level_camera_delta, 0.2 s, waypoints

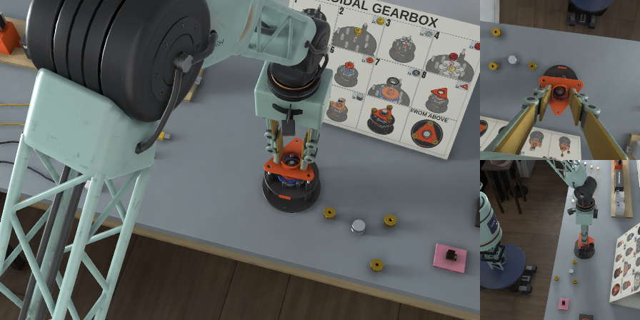R 44 1067 652, 0 100 0, -95 0 30, 42. Camera 1204, -5 86 51, 100 6 0

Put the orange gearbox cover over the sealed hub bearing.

R501507501500500500489
